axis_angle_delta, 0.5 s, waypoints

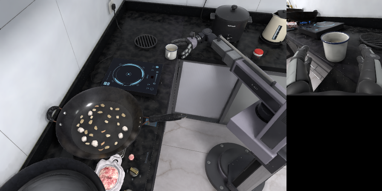R 756 126 40, 14 97 -22, 99 -14 0, 126, tips 18 -74 147, 18 74 147, -18 74 147, -18 -74 147. Camera -148 974 974, 55 -33 -77, -53 -85 -2

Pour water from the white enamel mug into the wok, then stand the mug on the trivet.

position: 0.0 0.0 -1.0; rotation: 0.99 -0.12 0.02 0.5; index: 0.0 0.0 0.0
